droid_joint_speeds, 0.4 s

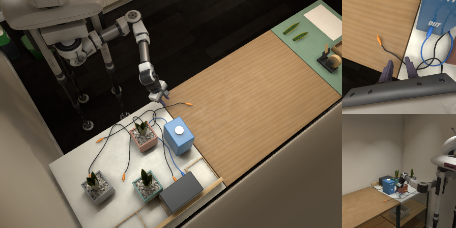R joints -111 95 88 121 109 80 -58, 556 400 108, 23 37 -90, 73 -68 -9, 32. Torso joints 661. Base. Camera 1221 163 1465, -39 16 -91, 31 95 4

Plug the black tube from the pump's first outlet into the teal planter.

[0.09, -0.16, 0.10, -0.62, 0.15, -0.13, -0.17, 0.71, 0.000, 0.000, 0.000, 0.000]
